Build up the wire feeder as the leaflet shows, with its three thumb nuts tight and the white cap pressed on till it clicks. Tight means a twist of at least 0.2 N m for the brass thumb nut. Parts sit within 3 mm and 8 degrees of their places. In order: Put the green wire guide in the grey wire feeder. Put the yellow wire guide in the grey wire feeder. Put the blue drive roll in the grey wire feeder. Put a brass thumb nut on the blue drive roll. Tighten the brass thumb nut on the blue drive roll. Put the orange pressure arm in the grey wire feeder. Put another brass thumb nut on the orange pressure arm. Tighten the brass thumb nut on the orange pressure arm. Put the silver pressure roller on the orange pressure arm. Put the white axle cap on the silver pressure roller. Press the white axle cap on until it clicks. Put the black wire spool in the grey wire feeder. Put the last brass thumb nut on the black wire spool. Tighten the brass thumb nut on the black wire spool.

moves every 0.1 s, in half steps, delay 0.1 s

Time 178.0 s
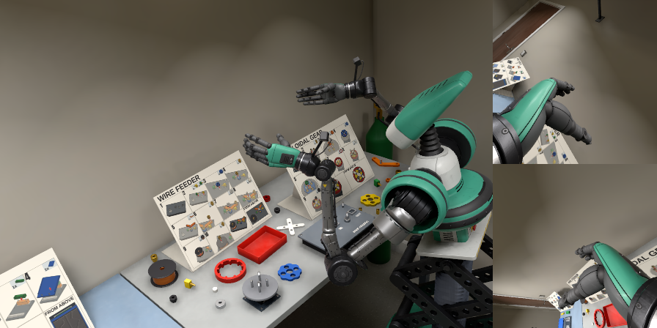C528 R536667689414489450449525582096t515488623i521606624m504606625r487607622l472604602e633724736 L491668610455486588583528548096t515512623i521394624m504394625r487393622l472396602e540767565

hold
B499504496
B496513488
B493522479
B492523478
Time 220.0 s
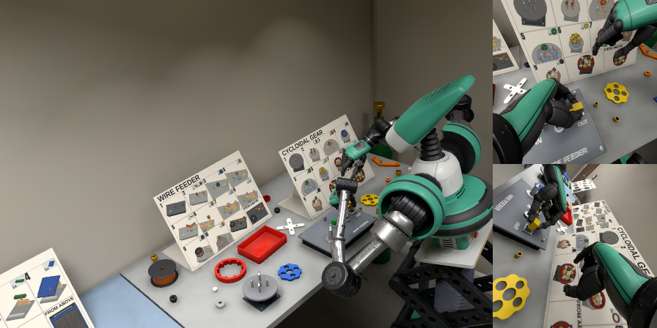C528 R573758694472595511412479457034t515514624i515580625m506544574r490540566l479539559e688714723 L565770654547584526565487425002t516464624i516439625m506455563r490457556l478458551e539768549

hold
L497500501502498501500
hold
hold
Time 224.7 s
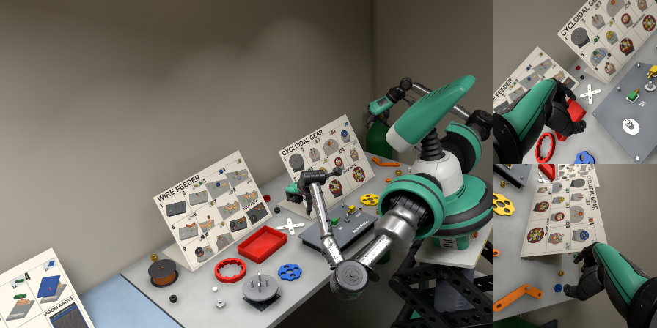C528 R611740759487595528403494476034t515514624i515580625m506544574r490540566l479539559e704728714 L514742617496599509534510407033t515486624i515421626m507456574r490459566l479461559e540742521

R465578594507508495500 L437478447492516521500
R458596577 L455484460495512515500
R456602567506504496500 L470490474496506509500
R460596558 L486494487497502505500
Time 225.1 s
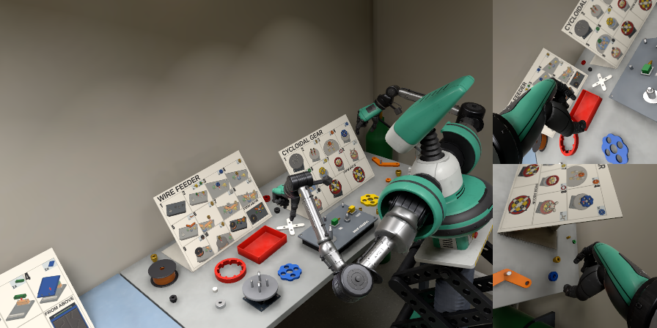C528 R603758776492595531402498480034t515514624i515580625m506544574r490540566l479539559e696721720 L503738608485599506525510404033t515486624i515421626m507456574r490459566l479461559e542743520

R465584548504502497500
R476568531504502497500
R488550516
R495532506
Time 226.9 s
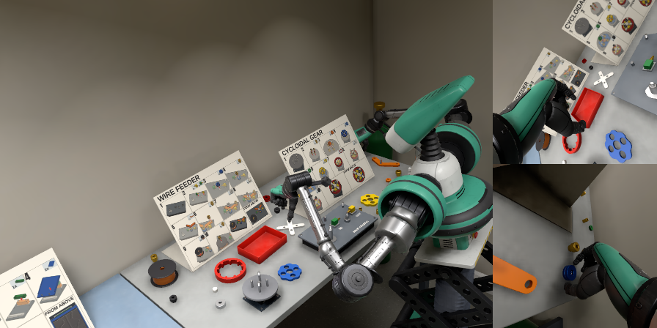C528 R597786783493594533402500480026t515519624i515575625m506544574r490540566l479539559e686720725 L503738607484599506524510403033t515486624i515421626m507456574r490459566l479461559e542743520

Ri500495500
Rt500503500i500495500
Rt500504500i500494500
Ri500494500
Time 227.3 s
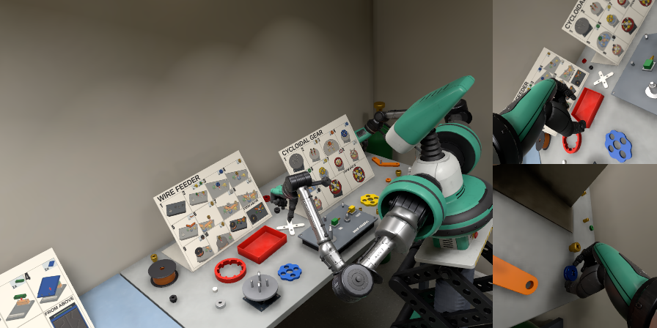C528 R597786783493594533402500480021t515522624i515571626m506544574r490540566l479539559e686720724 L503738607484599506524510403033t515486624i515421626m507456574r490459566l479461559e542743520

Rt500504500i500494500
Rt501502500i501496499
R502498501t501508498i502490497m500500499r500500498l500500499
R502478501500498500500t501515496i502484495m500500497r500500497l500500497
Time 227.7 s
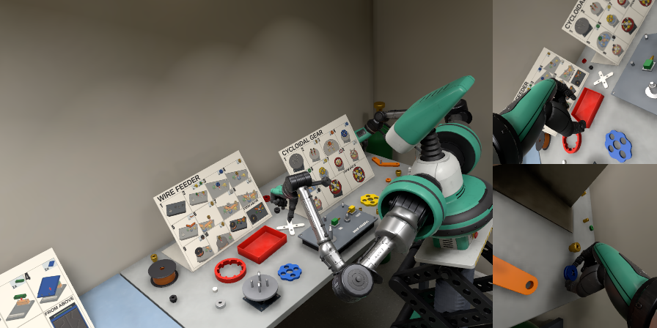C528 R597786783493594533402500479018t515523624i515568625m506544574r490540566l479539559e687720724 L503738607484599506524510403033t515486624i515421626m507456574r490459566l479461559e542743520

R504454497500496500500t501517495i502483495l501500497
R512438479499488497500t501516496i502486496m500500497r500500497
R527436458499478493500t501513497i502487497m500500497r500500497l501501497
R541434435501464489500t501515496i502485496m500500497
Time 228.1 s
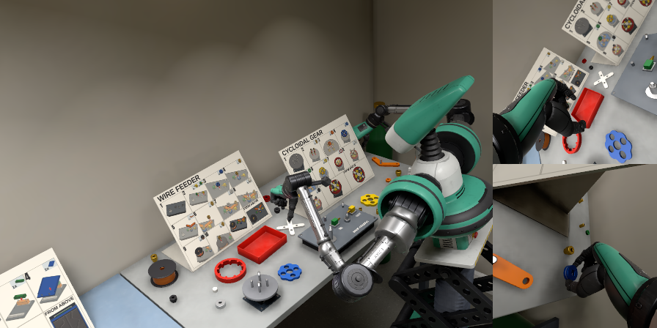C528 R600775779492594532404502471017t515524624i515567625m507544570r490540562l479539556e691720722 L503738607484599506524510403033t515486624i515421626m507456574r490459566l479461559e542743520

R553434419501452485500t501516496i502484495m500500497r500500497l500500498
R558434410500448482500m500500497r500500497l500500498
R559434407500446482500m500500497l500500498
R558434404499446484500m500500497r500501498l500501498
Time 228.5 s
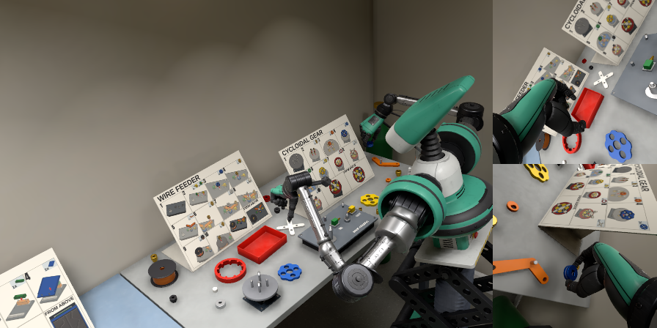C528 R611762762491595531421512440017t515524624i515567625m507544566r491540558l479540553e700724717 L503738607484599506524510403033t515486624i515421626m507456574r490459566l479461559e542743520

R553436401498444486500
R545442395498444486500i503484496m500501498l500501499
R535450388498446486500r499501499l500501499
R525460381497448487500
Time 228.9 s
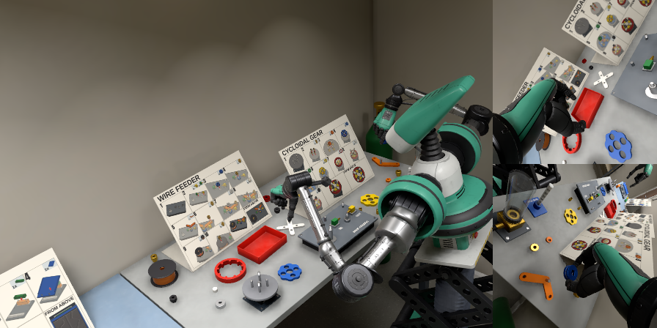C528 R621750740488595528451519415017t515524624i515567625m507545563r490541557l479541551e704726714 L503738607484599506524510403033t515486624i515421626m507456574r490459566l479461559e542743520

R514470376494448490500e499506497
R502480374493450492500r500502499e493502505
R491488373494454495500
R483498371493456496500
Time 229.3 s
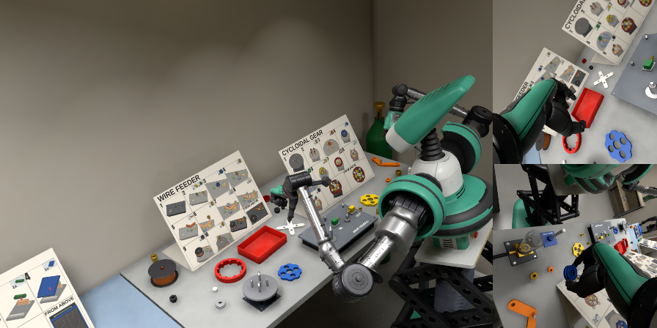C528 R622745714485597521485519403017t515524624i516567625m507545563r490543556l478541551e704726714 L503738607484599506524510403033t515486624i515421626m507456574r490459566l479461559e542743520

R476504372492458498500
R470508376493462501500
R464512378492464503500
R457514379491466505500
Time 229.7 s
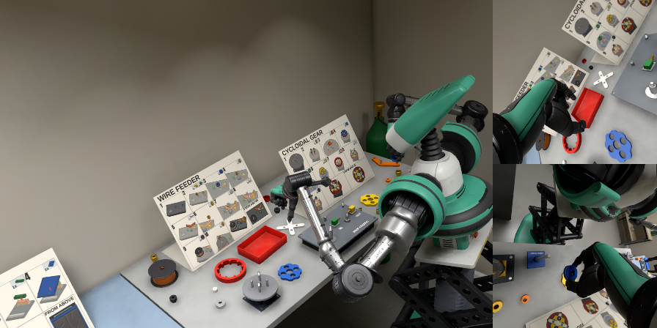C528 R616747688480597513512515402017t515524624i516567625m507545563r490543556l478541551e697719719 L503738607484599506524510403033t515486624i515421626m507456574r490459566l479461559e542743520

R449516381491468505500
R440516386490468506500e401430534
R433516391490470506500e380426526
R422516401490474506500e369434518
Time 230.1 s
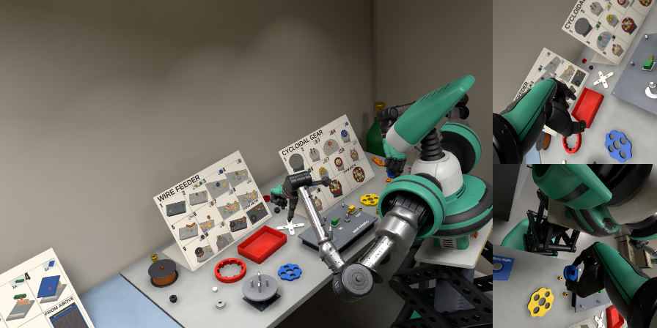C528 R605750664476597503534511407017t515524624i516567625m507545563r490543556l478541551e676705726 L503738607484599506524510403033t515486624i515421626m507456574r490459566l479461559e542743520

R410518411488478507500e361452507
R396518431488486507500e362470495
R385518448488492507500e373486487
R378518462486496506500e384506483
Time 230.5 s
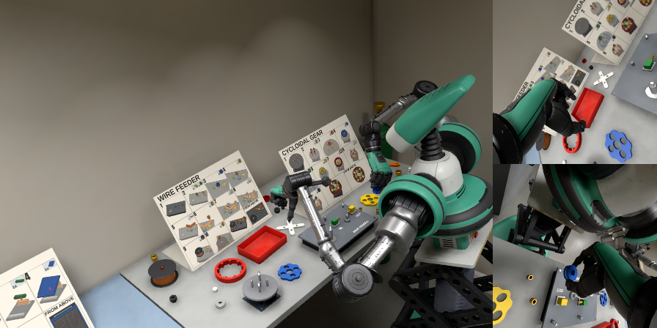C528 R584754649472596493544506410017t515524624i516567625m507545563r490543556l478541551e647697725 L503738607484599506524510403033t515486624i515421626m507456574r490459566l479461559e542743520

R381518470487498505500t503516496e394518479
R396520476488498505500e412520479
R420526481491498505500e435522482
R453532490e462522490
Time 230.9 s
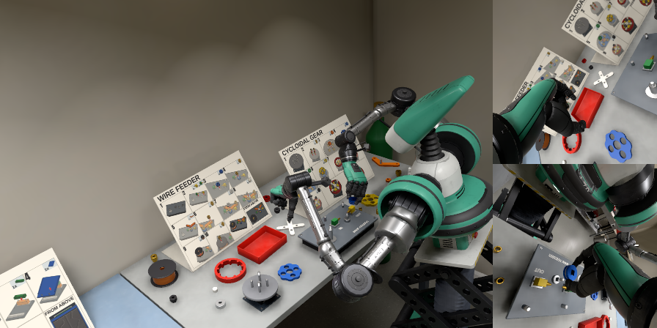C528 R562759643471594485546500411017t516524624i516567625m507545563r490543556l478541551e628701720 L503738607484599506524510403033t515486624i515421626m507456574r490459566l479461559e542743520

R479536497e483520498
R494528499e495514502
R500516500e498502499
R501508498e498500499
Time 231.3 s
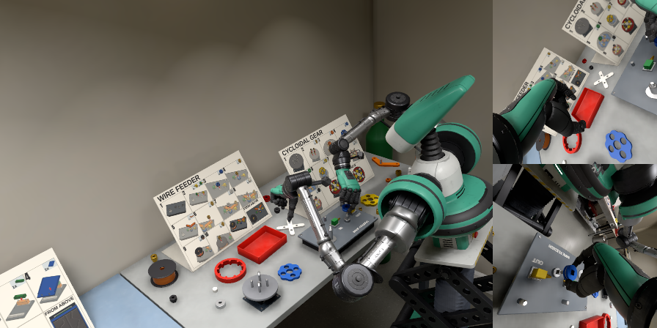C528 R560765643470594484546500411017t516524624i516567625m507545563r490543556l478541551e626704719 L503738607484599506524510403033t515486624i515421626m507456574r490459566l479461559e542743520

hold
hold
hold
R502500501t500517496
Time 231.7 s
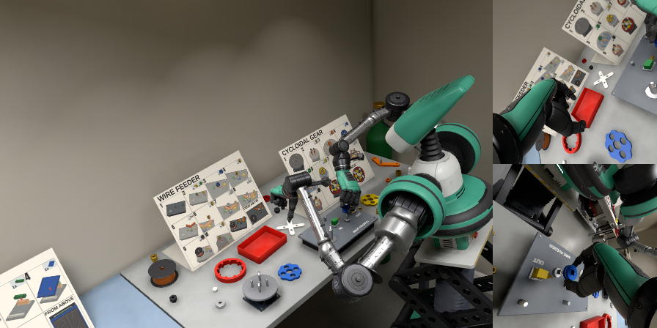C528 R560765643470594484546500411017t516524624i516567625m507545563r490543556l478541551e625704719 L503738607484599506524510403033t515486624i515421626m507456574r490459566l479461559e542743520

hold
hold
hold
R501506498497500501500
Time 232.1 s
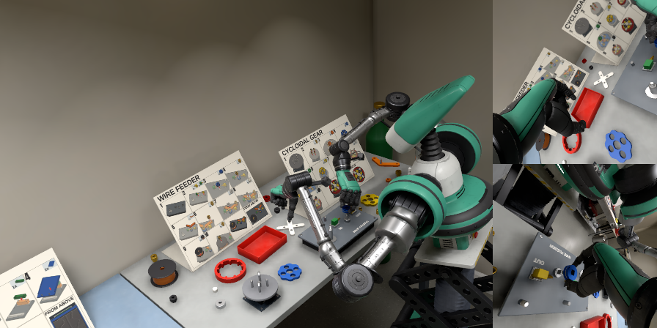C528 R560765643470594484545500411017t515525624i516567625m507545563r490543556l478541551e625704719 L503738607484599506524510403033t515486624i515421626m507456574r490459566l479461559e542743520

R502514496
R504518497499500502500
R503518499
R500518500
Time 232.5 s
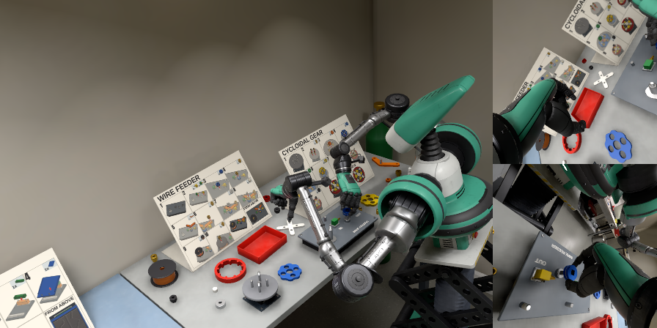C528 R560769642469594484545499411017t515525624i516567625m507545563r490543556l478541551e625706720 L503738607484599506524510403033t515486624i515421626m507456574r490459566l479461559e542743520

R500516500
R500512500
R500508500
hold
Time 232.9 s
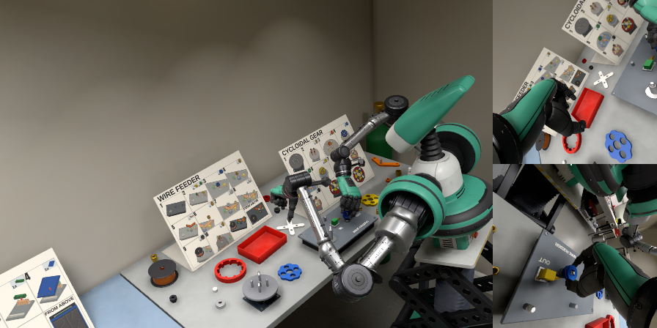C528 R560771642469594483545499411017t515525624i516567625m507545563r490543556l478541551e625708720 L503738607484599506524510403033t515486624i515421626m507456574r490459566l479461559e542743520

hold
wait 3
R502508501
R502514501t501512497i501488497
R500512500t500504499i500496499
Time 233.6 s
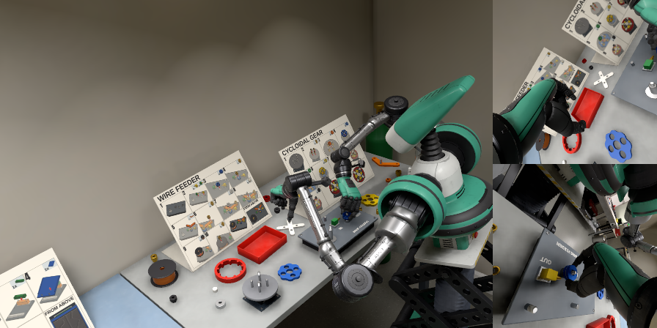C528 R560773642469594483546499411017t515525624i516568625m507545563r490543556l478541551e625709720 L503738607484599506524510403033t515486624i515421626m507456574r490459566l479461559e542743520

R500506500t500499500i500501500
Rt500499500
Rt500498500i500502500
Rt500498500
Rt500494500i500506500m500499502r500499501l500499501
Ri500507500m500499505r500499502l501497503
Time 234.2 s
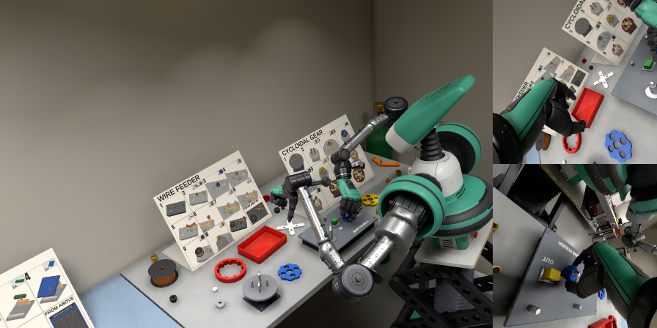C528 R560774642469594483545499411022t515521624i515571626m507545563r490543556l478541551e625709720 L503738607484599506524510403033t515486624i515421626m507456574r490459566l479461559e542743520

Ri500505500m500498507r500498506l500498505
Rm500499507r500499504
R500492500m500500506l500500503e501490498
R500474500r500498503e504480497
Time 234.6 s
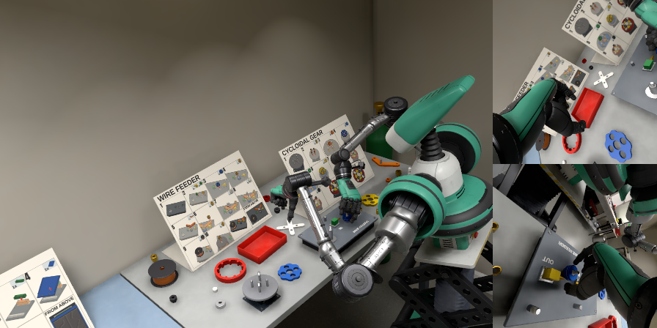C528 R560774642469594483545499411028t515517624i515577626m507543571r490541561l478539556e625709720 L503738607484599506524510403033t515486624i515421626m507456574r490459566l479461559e542743520

R501456498r500498503l501500502
R503444499r500499503
R502442501l500500502
R500454500r500501501l500500502
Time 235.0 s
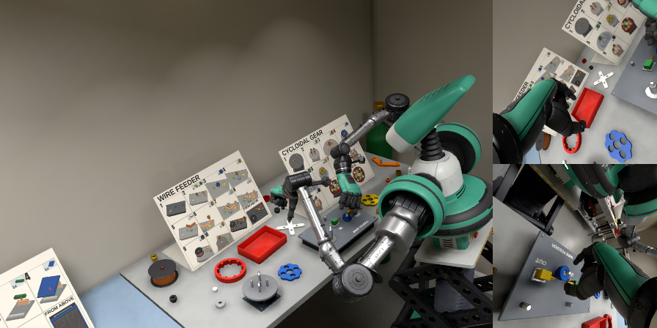C528 R560765642469594483545499411029t515516624i515577626m507544574r490539564l479539558e626704720 L503738607484599506524510403033t515486624i515421626m507456574r490459566l479461559e542743520

R500472500r500501501e504484497
R500488500m500500501r500501501
hold
hold
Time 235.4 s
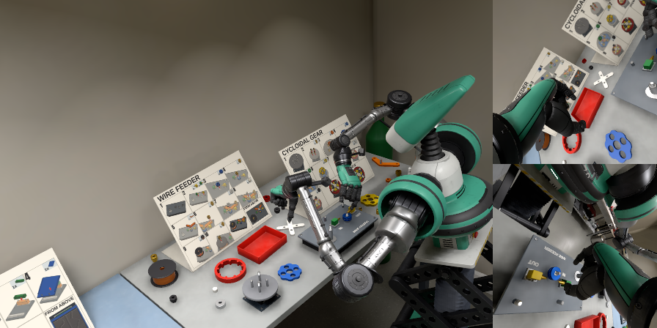C528 R560759642469594483545499411029t515516624i515577626m507544574r490540566l479539559e627702720 L503738607484599506524510403033t515486624i515421626m507456574r490459566l479461559e542743520

Ri500501500
Rt500496501i501506501m499500506
Rt500486501i503515501m498505525
Rt500478500i506523499m498530544
Rt500477498i505519498m501552541
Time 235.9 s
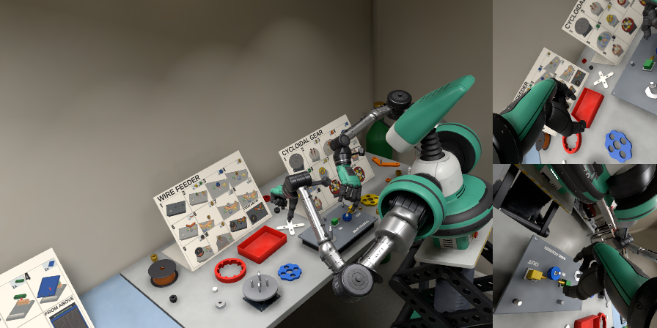C528 R560759642469594483545499411053t515503625i521594626m505548601r490540566l479539560e627702720 L503738607484599506524510403033t515486624i515421626m507456574r490459566l479461559e542743520

Rt500484498i502508499m504550526
Ri502506499m500536506
Rm500517500
Rm499509499
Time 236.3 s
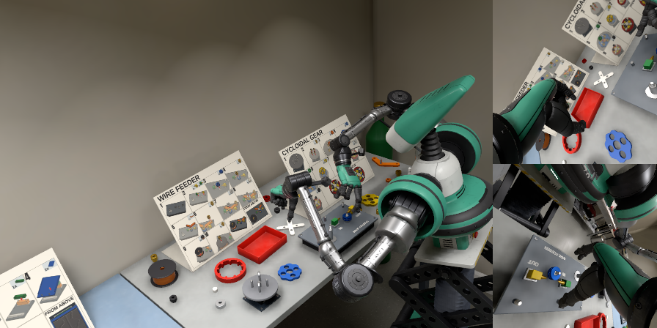C528 R560760642469594483545499411096t515488623i523606624m507603626r490540566l479539560e627702720 L503738607484599506524510403033t515486624i515421626m507456574r490459566l479461559e542743520

hold
R505500504500502500500t500509502i500496501m500496500
R520502523505506498500t500514502i500491501m500489500
R539504544511510496500t500515501i500488501m500488500
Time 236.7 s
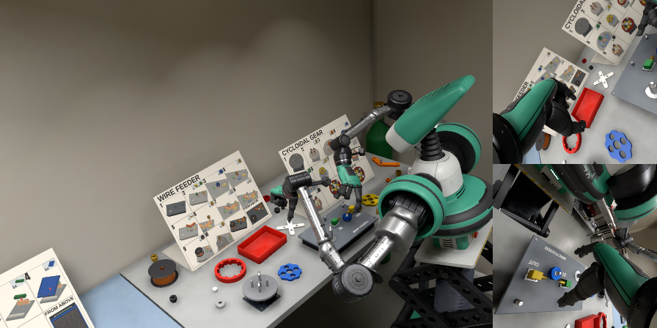C528 R562760644469594485544500410091t515495625i523601625m507601625r490540566l479539560e629702721 L503738607484599506524510403033t515486624i515421626m507456574r490459566l479461559e542743520

R560504568513514495500t500511500i501488500m500488500e578484523
R575506584514516494500t500509500i501489500m500488500e599486524
R582508592514518494500t500511500i500489500m500488500e613502524
R583510594514520494500t500512500i500488500m500488500e618516518
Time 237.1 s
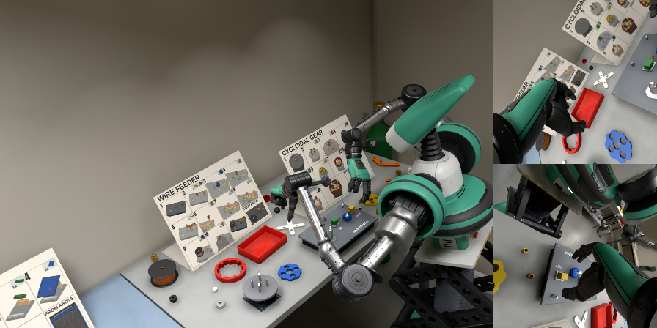C528 R576762661471596498534508406061t515509625i524586626m506585625r490540566l479539560e649701726 L503738607485599506524510403033t515486624i515421626m507456574r490459566l479461559e542743520

R582506596514520494500t500510500i500488500m500488500e623520509
R585510595512520493500t500499500i500499500m500499500e621532499
R582508596510520494500t501505499i500497499m500496499r500500499l500500499
R582510596508518493500t500501500i500496500m500497500r500500501l501500500
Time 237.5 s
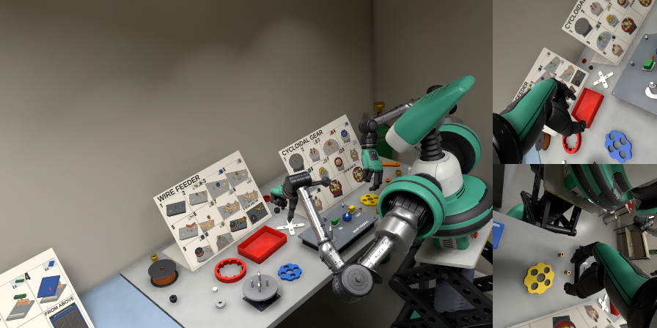C528 R593763682475596509520515403047t515516625i524578625m506577625r490540566l478539559e675708727 L503738607484599506524510403033t515486624i515421626m507456574r490459566l479461559e542743520

R583510599506518492500t500504500i500495500r500500501
R583510599504518491500t500505500m500498500r499500500
R583508599501520489500t500501500
R582508601495518487500t500501500
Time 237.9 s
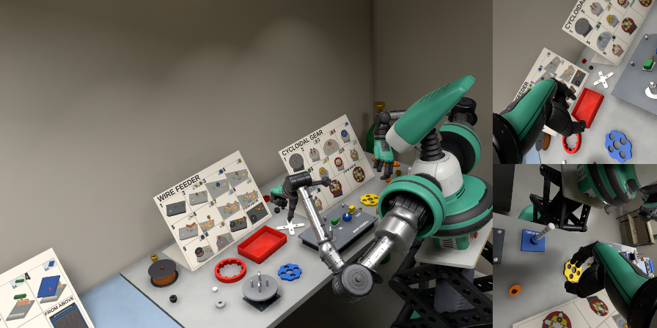C528 R610765702481597514508516402037t515522625i524573625m506573625r490540566l479539560e696721720 L503738607484599506524510403033t515486624i515421626m507456574r490459566l479461559e542743520

R581508602491518482500t500499500
R578510599486516480500
R570508588481516480500r501500500
R556512572482512482500
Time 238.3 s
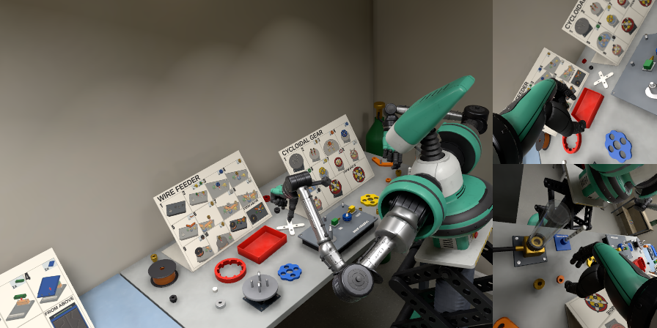C528 R626767722494600505497505400037t515521625i524573625m506573625r490540566l479539559e702725715 L503738607484599506524510403033t515486624i515421626m507456574r490459566l479461559e542743520

R535520546488508488500
R517526524495504493500
R506522510
R501514503501500498500
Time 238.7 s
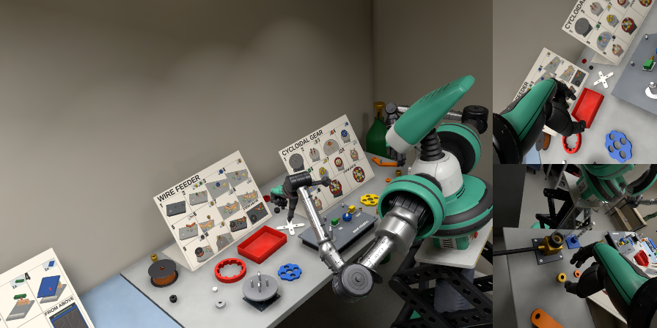C528 R632772729500600499493499400037t515521625i524573625m506573625r491540566l479539559e702725716 L503738607484599506524510403033t515486624i515421626m507456574r490459566l479461559e542743520

hold
hold
hold
R502520501
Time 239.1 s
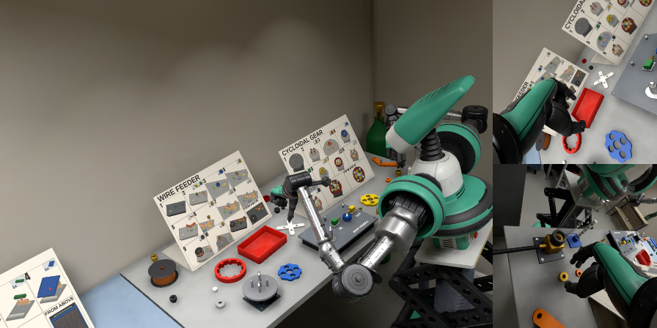C528 R631773729500600500493500400037t515521625i524573625m506573625r491540566l479539559e702725716 L503738607484599506524510403033t515486624i515421626m507456574r490459566l479461559e542743520

R502540501
R502544501
R499536502t500503500i500497500m500498500
R500532500t500509500i500492500m500492500
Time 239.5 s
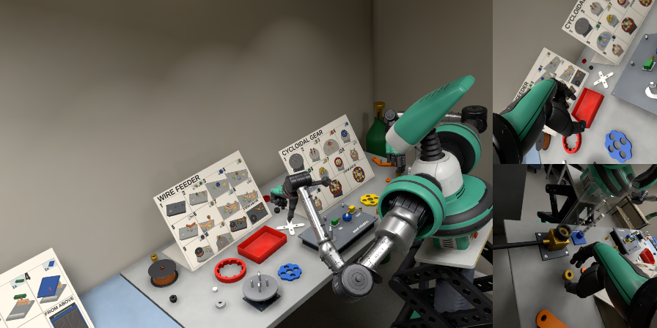C528 R632781729500600500493500400036t515521625i524572625m506573625r491540566l479539559e702725716 L503738607484599506524510403033t515486624i515421626m507456574r490459566l479461559e542743520

R500526500t500503500i500497500m500497500
R500514500t501512498i499495499m500495499r499500499l500500499
R500504500t500502500i500498500m500498500r499500500l499500500
Rt500503500i500496500m500496500
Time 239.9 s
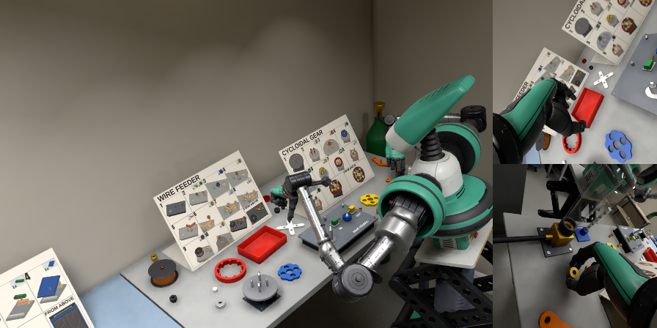C528 R632785729500600500493500400021t516531624i523566625m506566625r490540565l479539559e701725716 L503738607484599506524510403033t515486624i515421626m507456574r490459566l479461559e542743520

Rt499496501i500496501m500496501r500500501l500500501
Rt500506498i500497499m500497499l501500500
Rt502523492i499491497m499491496r500500498l501501498
Rt504536484i498484493m499485492r500500497
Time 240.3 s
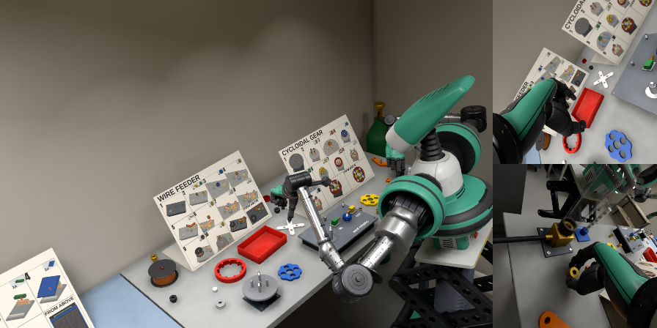C528 R632785729500600500493500400018t515531624i524563625m506564625r490540566l479539559e701725716 L503738607484599506524510403033t515486624i515421626m507456574r490459566l479461559e542743520

Rt504535484i497483493m499483492r500500497l501500497
R500494500i497482493r500500497l501500498
R501474498t504534484i497481493m499482492r500500497l501500498
R496450494502498501500t503532485i497482493m500484492r500500497l500500498
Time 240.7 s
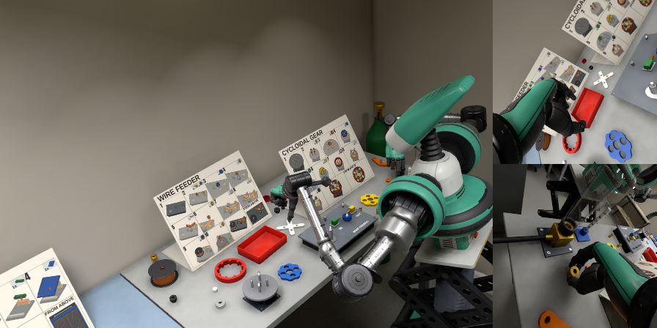C528 R632783729500600500493500400015t516533623i524563625m505563624r490540562l479540556e702725716 L503738607484599506524510403033t515486624i515421626m507456574r490459566l479461559e542743520

R481444475506488505500t503529487i497484494m500485493r500500497l500500498
R462448450513478511500t502526489i497486495m501488494l500500498
R440454426520468514500t502524491i498487496m500489496r500501497l500501498
R429456409523460516500t501522492i498488496m500490496l500501498
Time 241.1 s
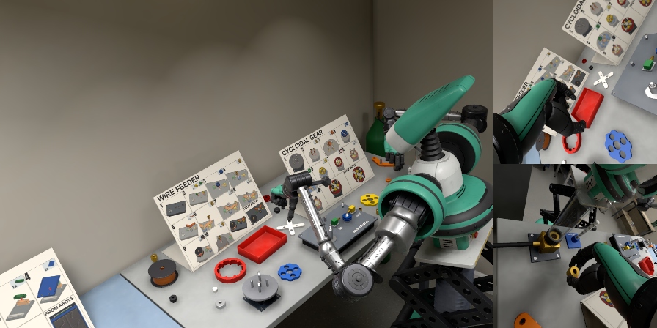C528 R624772720493599508507509401016t516533624i524563625m506563624r490540559l479540553e700724717 L503738607484599506524510403033t515486624i515421626m507456574r490459566l479461559e542743520

R422460401520454514500t501520493i498489496l500501498
R420466400514454512500t501519494m500490496r500501499
R417470401508454506500t501518494i498490497m500491496l500501499e398442544 Le499500502
R417472401505452504500t501519493r500501499e379432537
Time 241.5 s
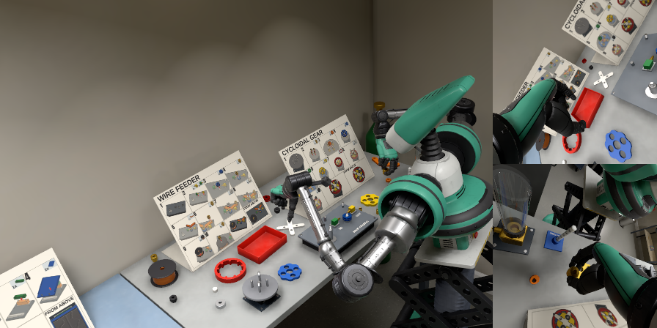C528 R607764699481597515538522410017t515532624i523563625m506563625r490541557l478541551e685716725 L503738607484599506524510403033t515486624i515421626m507456574r490459566l479461559e542743520

R415472400503452504500r500501499e367434526
R415474400499452502500t502520493e359438511
R413476399498454499500t502522492i499488496m500489496r499501499e347444494
R413480399499454497500t502523491m500489495e342454476
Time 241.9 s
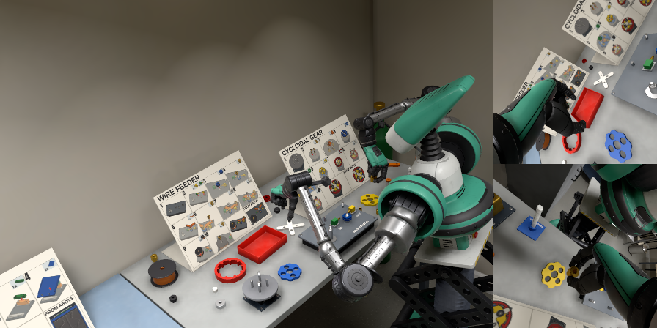C528 R590759678477597510566523428016t515532624i523563625m506563625r490542556l478542551e655702727 L503738607484599506524510403033t515486624i515421626m507456574r490459566l479461559e542743520

R412482399499452493500e338466458
R411484400499452488500t502522492e337476438
R411488400498454481500e338488416
R415496405499456475500e346506400
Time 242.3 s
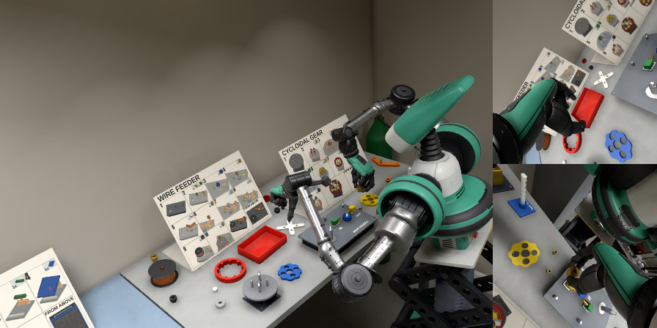C528 R572756657484599503588516455016t515532624i524563625m506563625r489543556l478542551e621696714 L503738607484599506524510403033t515486624i515421626m507456574r490459566l479461559e541743520

R426504419500462473500e372520397
R441510435500470478500t502520493m500490496e404524406
R468528462500482487500e441528440
R486536484500492496500i497489496e474526476
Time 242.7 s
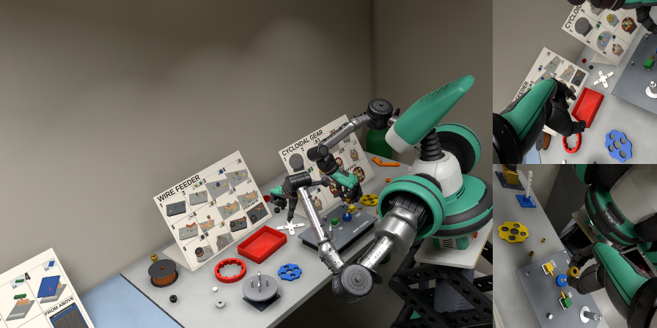C528 R561759643500600501597500475016t515532624i524563625m506563625r489543556l478542551e600701695 L503738607484599506524510403033t515486624i515421626m507456574r490459566l479461559e542743520

R496530500e493514496
R499518502t502520493i498490497
R502508501
hold
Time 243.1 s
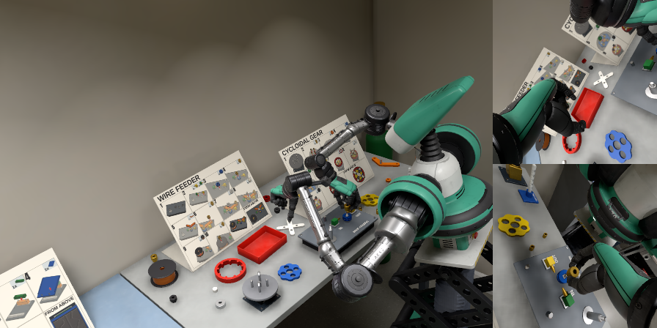C528 R560763643500600501597500476016t515532624i524563625m506563625r489543556l478542551e599704695 L503738607484599506524510403033t515486624i515421626m507456574r490459566l479461559e541743520

hold
hold
hold
Re498514504
Re496530507
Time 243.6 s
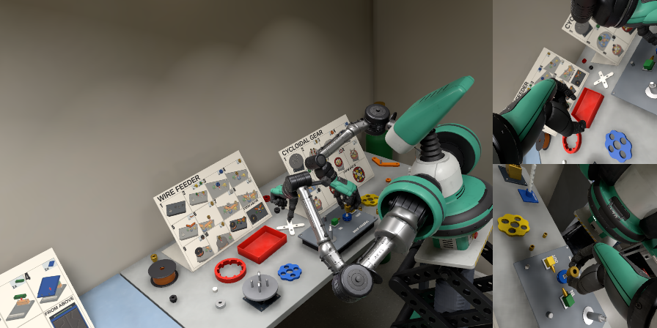C528 R560763643500600501597500476016t515532624i524563625m506563625r489543556l478542551e599705695 L503738607484599506524510403033t515486624i515421626m507456574r490459566l479461559e541743520

Re496548512
Re494552508
R499500502e496546507
Re500526504
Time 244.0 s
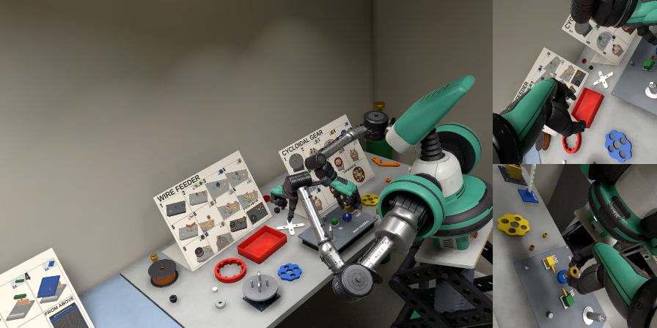C528 R560763643500600501597500476016t515532624i524563625m506563625r489543556l478542551e598714697 L503738607484599506524510403033t515486624i515421626m507456574r490459566l479461559e542743520

hold
hold
hold
hold
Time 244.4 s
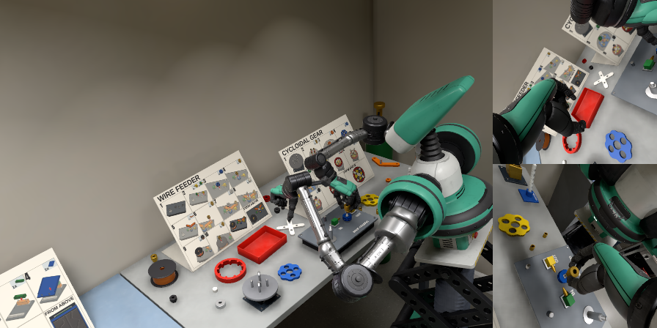C528 R560763643500600501597500476016t515532624i524563625m506563625r489543556l478542551e598715697 L503738607484599506524510403033t515486624i515421626m507456574r490459566l479461559e542743520

R498506499501500498500e496494494
R496512498e498492495
R497512496e498490495
R501510498e499492497
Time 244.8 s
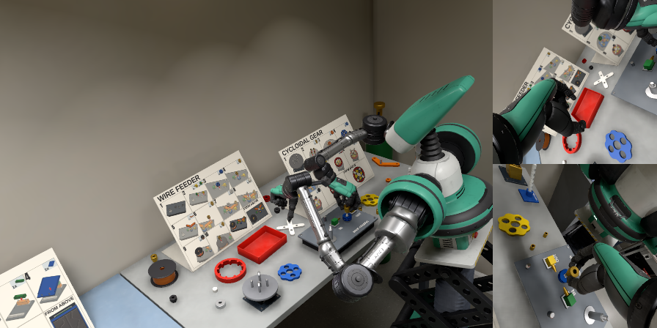C528 R560765643501600501597499476016t515532624i524563625m506563625r489543556l478542551e597714696 L503738607484599506524510403033t515486624i515421626m507456574r490459566l479461559e542743520

R500504500e499492497
hold
hold
hold
